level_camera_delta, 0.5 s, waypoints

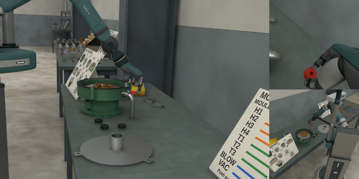R 8 322 1355, -1 100 0, 99 1 15, 13, tips 13 28 124, 15 67 125, 7 45 63. Base. Camera 482, 1 23 97, 100 -4 0

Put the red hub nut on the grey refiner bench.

R529610464500507500487t502522493i503478492m500500500 B500500500
